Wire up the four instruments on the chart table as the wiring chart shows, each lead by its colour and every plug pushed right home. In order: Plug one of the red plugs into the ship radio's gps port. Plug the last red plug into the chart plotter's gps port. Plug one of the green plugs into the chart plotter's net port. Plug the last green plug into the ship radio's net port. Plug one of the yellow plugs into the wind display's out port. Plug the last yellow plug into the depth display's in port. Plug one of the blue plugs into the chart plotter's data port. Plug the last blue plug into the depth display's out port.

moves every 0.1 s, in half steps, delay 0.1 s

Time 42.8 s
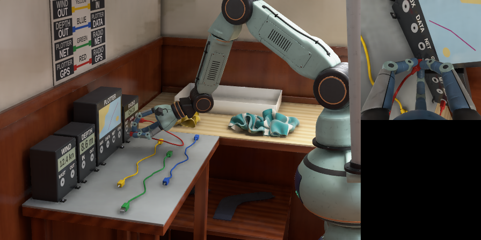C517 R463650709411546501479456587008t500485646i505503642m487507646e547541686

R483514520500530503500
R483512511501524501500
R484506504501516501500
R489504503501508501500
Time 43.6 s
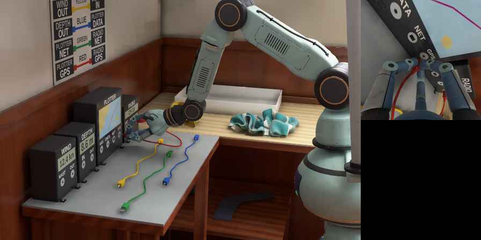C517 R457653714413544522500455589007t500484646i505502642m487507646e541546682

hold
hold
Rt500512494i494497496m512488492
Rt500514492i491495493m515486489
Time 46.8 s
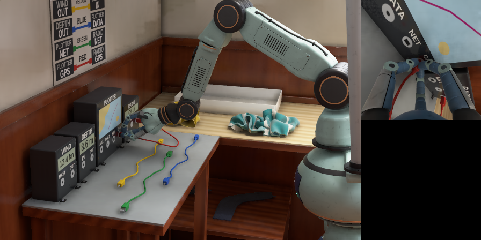C517 R453653715413544521498454589005t500486645i502501641m487506646e540547682

Rt500512494i493496495m514490491
R501500499t500499500i500499500m501500500
Rt500498500i502501500m498501500
Rt500496500i504502500m497501500
Rt500492500i512507502m494503499
Rt500492500i514508504m493504499
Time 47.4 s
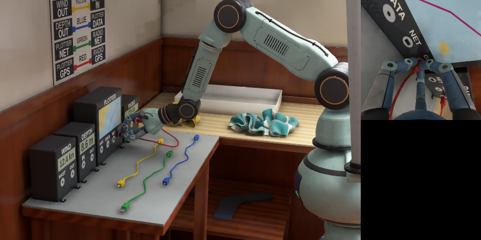C517 R453653715413544521498454589011t500482646i504502641m484509646e540547682

Rt500496501i513508505m495503500
Ri508505504m498502501
Ri505503503
R500500503
R503490503i504503501
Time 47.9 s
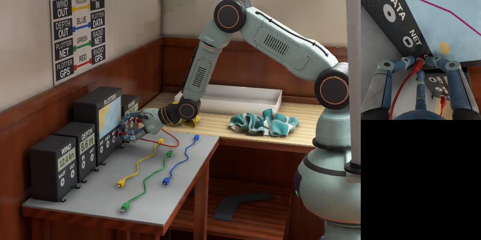C517 R453653715413544521498454589029t500477647i517510645m479512647e540547682

R508474500500502500500t500499500i505503502
R513466496500510500500t500501500i504503501m501499500
R514470491499520499500i500500501
R514478489499530496500t500501500i499499500
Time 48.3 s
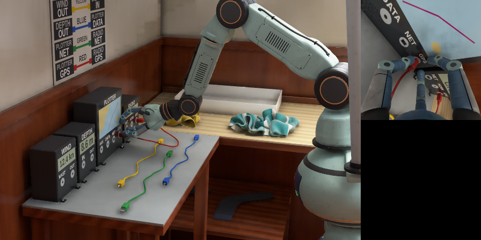C517 R455648715413544524501454589032t500476647i521512647m479512647e542543680

R517484486499536496500i498499500m501500500
R520488483499538496500
R521490481499540496500
R522492480497542497500
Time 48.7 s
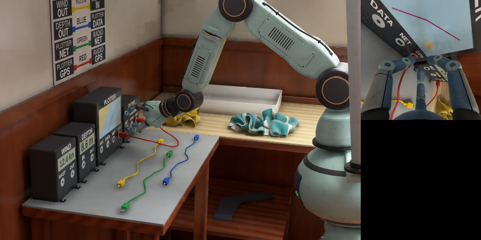C517 R459644713423547543521455587030t500477647i520512647m480511647e543537671

R524498476497540497500
R525500474499540496500
R527500470497542497500
R528502469497542497500
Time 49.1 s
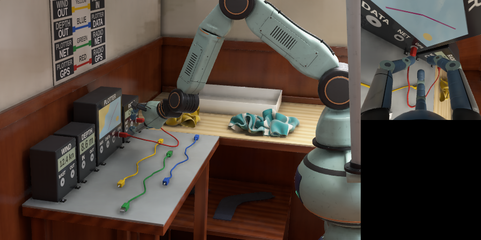C517 R464643709439549562544456578029t500477647i520511647m480512647e541535661

R532502464497540497500
R535504461497540497500
R536508460497540497500
R541510456496542499500
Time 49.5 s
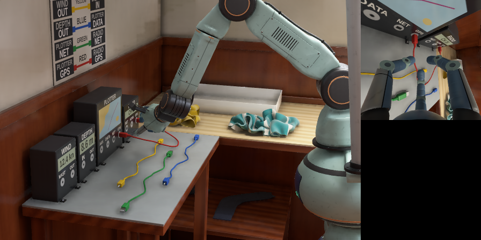C517 R472644702460552576565457563029t500477647i520511647m480512647e539535652

R542512454496542499500
R545514451496540499500
R548518449496540499500
R543520453496536499500
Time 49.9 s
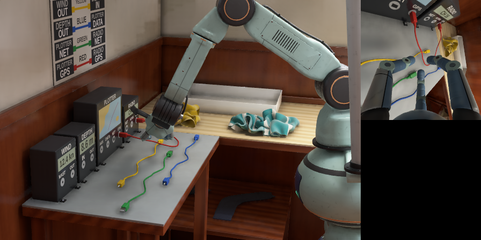C517 R482646692484555582580459543029t500477647i520511647m480512647e537538644

R534520463496530499500
R522516474499522499500
R515514484499512499500
R507510490
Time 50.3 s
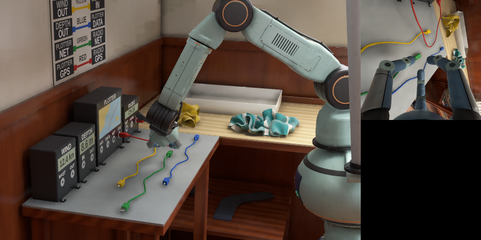C517 R490650684502557582588459526029t500477647i520511647m480512647e535541640

R503506494500502500500
hold
hold
hold
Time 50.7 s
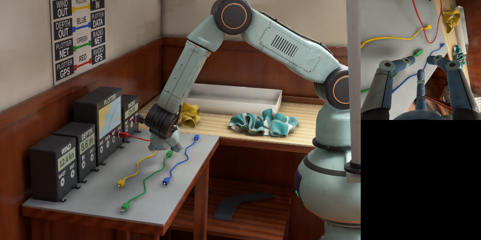C517 R491651682504557582588459524029t500477647i520511647m480512647e534543639

hold
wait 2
R503506514
R506512528
R506520542500498500500
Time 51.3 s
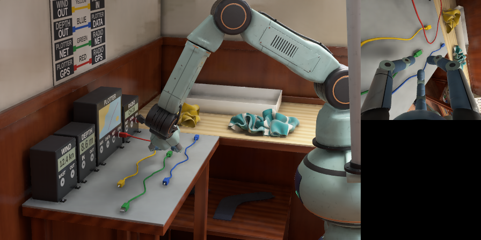C517 R491652684504557582588459524029t500477647i520511647m480512647e534543639

R506526548
R506530545499498499500
R503532540
R500530528
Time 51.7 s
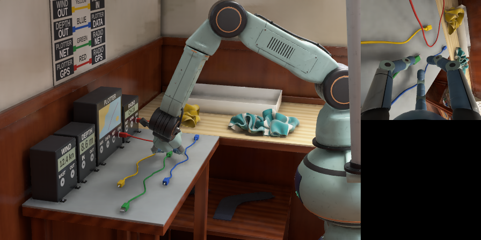C517 R492658694504557582588459525029t500477647i520511647m480512647e532545645

R500524517
R500516508
R500512506t500506500i494496500m505497500
R500506503t500504500i497498499m502499500
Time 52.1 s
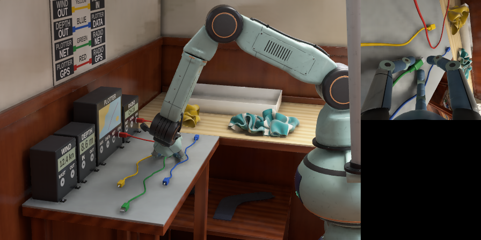C517 R492663697504557582588459525029t500478646i520511647m480511647e530550647

R501506501t500505498i492495496m507496497
Rt500509496i487492493m513492494
R503504500t500511495i484491492m516490492
R500504500t500509496i490495495m511493494
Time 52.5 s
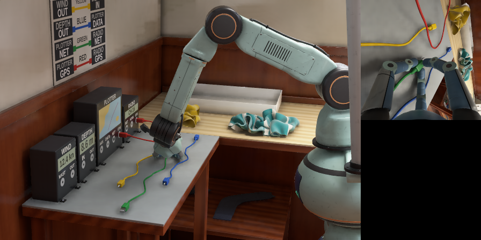C517 R492664698504557582588459525011t500485645i509505643m488509645e530550648

Rt500506498i498499500m506493497
Ri498498499m507492496
Rt500507497i496497498m509490494
Rt500508496i495495496m511489492
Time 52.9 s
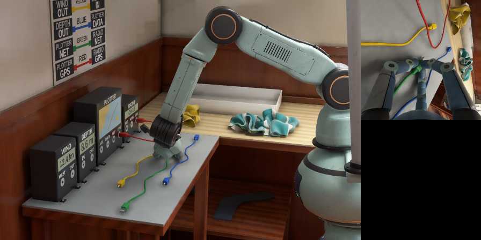C517 R492664698504557582588459525009t500486645i507504642m488510646e530551648

Ri494495496m511488492
hold
hold
R500490500
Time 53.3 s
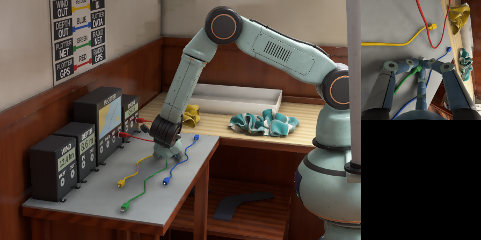C517 R492664698504557582588459525008t500486645i506504642m488509645e530551648

R499478501500498500500
R494466500500488500500t500507497i498498499m508489494
R493460499501478501500t500505497i501500500m506491495
R489458500504470501500m506490495
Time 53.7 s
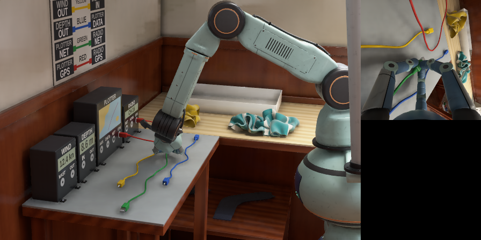C517 R491659698499557582586459530007t500485645i505502641m488508645e532547648

R483462500504466501500t500506497
R477470500504462501500
R475474500504460501500t500504499i502502502m502494498
R473480502504460501500
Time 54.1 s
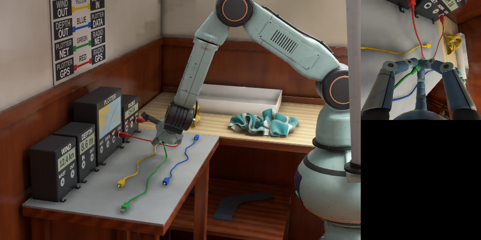C517 R487651698477554580576458550008t500485645i506503641m487508645e537538648

R470486502504460501500
R469492503504462501500t500506498i499500500m504493497
R466494503503462503500t500507497i497499498m506492496
R463496503503460503500t500508496i496498497m508491495
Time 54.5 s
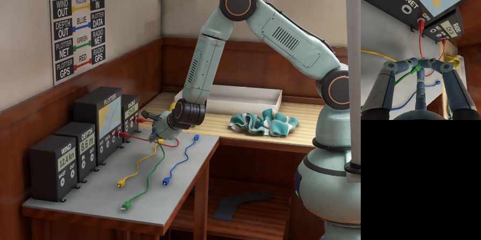C517 R480648698454552572559457569010t500484646i507504643m486507646e540535651

R462500505504460504500t500509496i495497497m509490494
R462504505503460506500t500510495i495497497m511490493
R460506503501460504500m511489492
R460506506501460504500
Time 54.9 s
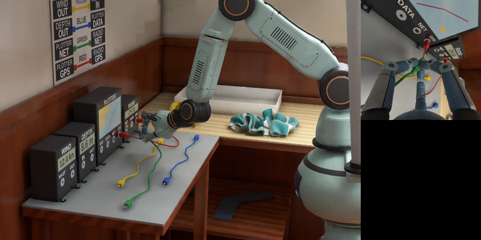C517 R471648698433549557537456582007t500485645i504502641m487507645e540535658

R460510506501460504500i497498498
R460514509501460504500
R463514509501462504500
R469514509501468504500
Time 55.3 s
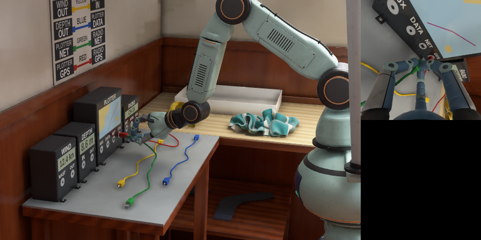C517 R462650699419546536514456589007t500485645i504502641m487507645e540539666

R473512507501474504500
R479510507500482503500
R485506507499490501500t500508496i499499500m508491495
R490504504t500507496i501500500m507492495
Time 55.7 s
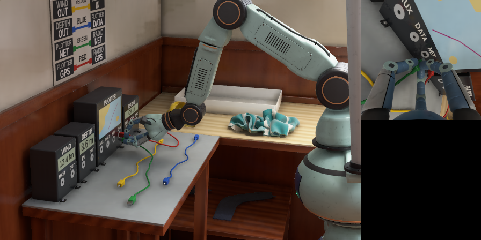C517 R456653700413544522500455589007t500485645i504502641m487507645e539543673

Rt500507497i502500501m506492496
R497500500
R499500501
Rt500504498i503503502m502495498
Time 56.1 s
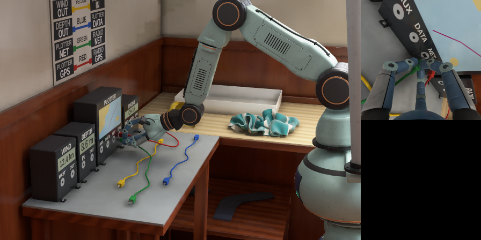C517 R455653700413544521499455590008t500485646i505502642m487507645e538544674

hold
Rt500505497i501501500m504494497
Rt500508496i496498497m508491494
Ri495497497m509491494
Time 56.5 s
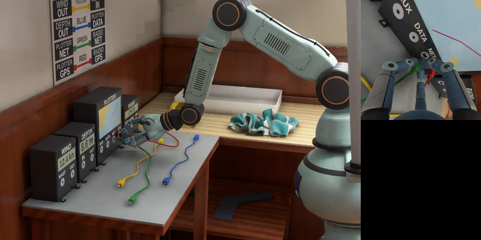C517 R455653700413544521499456590010t500485645i507504643m486507646e538544674

Rt500509496m510491494
hold
Rt500511495i495497498m512489493
Rt500513493i493495495m515488490
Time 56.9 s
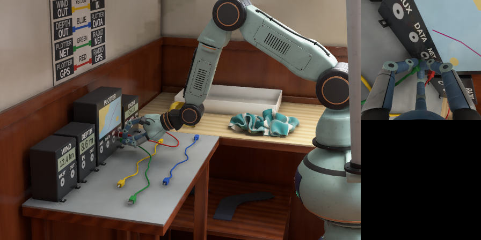C517 R455653700413544521499456590007t500485645i504502641m487508645e538544674

Rt500514493i491495494m516487489
hold
hold
Ri493495495
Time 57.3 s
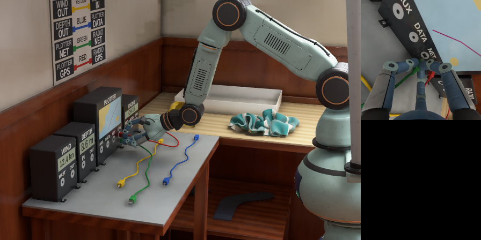C517 R455653700413544521499455590006t500486645i503502641m487508645e538544674

hold
R496496501499496493500
R492494503498492487500
R492494506498494487500t500515492i491495494m517486488
R493498504497496492500t500514493i493495495m516487489
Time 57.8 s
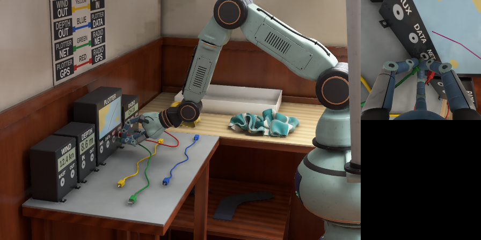C517 R454653701414548518495456590006t500486645i503502641m487508645e540543674

R492498503
R490500502
R490500502
R490500502
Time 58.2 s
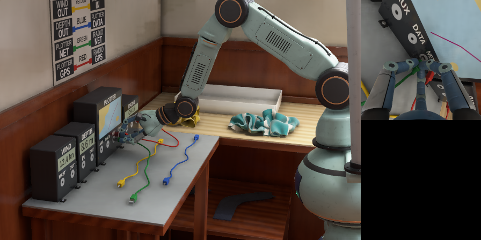C517 R453653701416552516492458590006t500486645i503502641m487507645e540542675

R493500501
Rt500515492i492495494m517486488
Rt500517491i489493492m520485486
Rt500519489i487492490m522483484
Rt500520488i486491488m523483482
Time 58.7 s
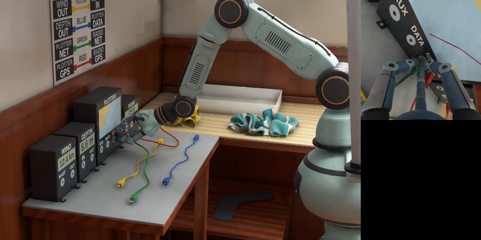C517 R452652701416551516492458590005t500486645i503501640m487507645e540543675

R493502501
R486502503
R484500504
R484500504
R480502506
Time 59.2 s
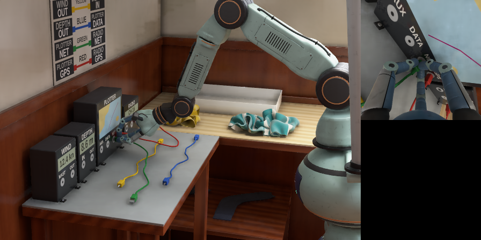C517 R450652702416552516492458590005t500486645i503501640m487507645e540543675

R477502506i487493490
hold
R487502502
R493502501i488493492
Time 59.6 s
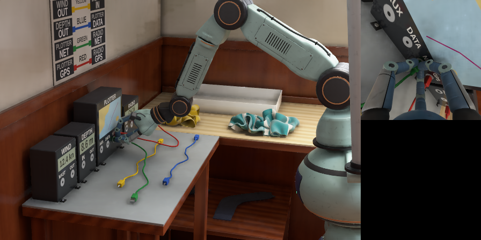C517 R449652702416552516491458590005t500486645i502500639m487506645e539544675

R497502500
R501502499
R504502499
R504502499
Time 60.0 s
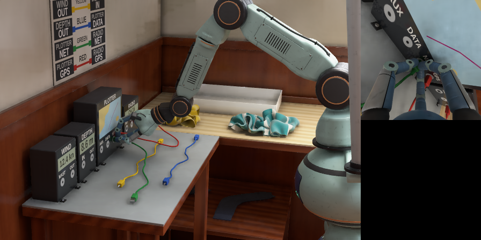C517 R449652702416551516492458590005t500486645i502501640m487507645e539544675

R504502499t499515492i494496495m518487488
Rt499516491i493495494m519486487
Rt499518489i490494492m521484484
Rt499515492i491494493m517487488
Rt500505498i497498498m506495497
R501500499t500499500i501501500m499500500
